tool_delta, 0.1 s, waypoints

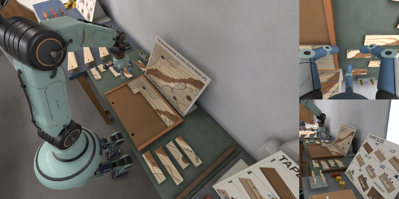R -159 634 594, -1 100 7, -10 -7 99, 58, tips 0 -37 138, 32 19 139, -32 19 138. Base. Camera 693, 0 84 54, 100 0 0

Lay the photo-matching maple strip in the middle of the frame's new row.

R531531501505503410499t500500500i500500500m500501500 B500500500
